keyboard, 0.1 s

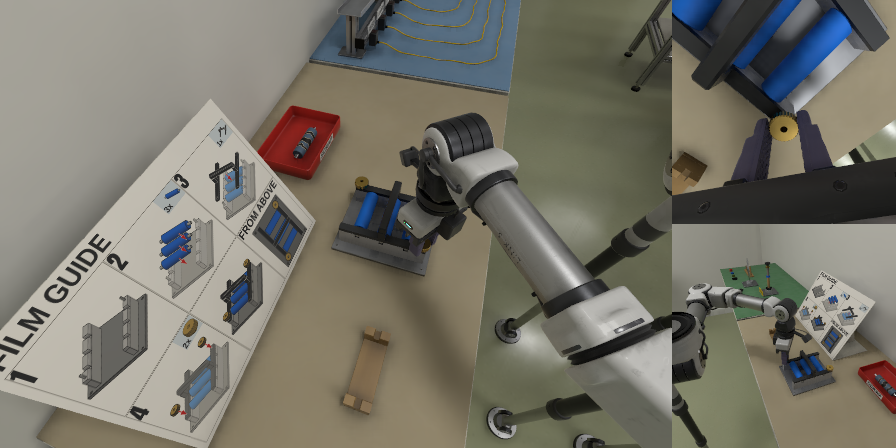R 132 508 304, 0 100 0, 80 0 60, 26. Base. Camera 576, -3 82 56, 100 4 0

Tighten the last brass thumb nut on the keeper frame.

> z11
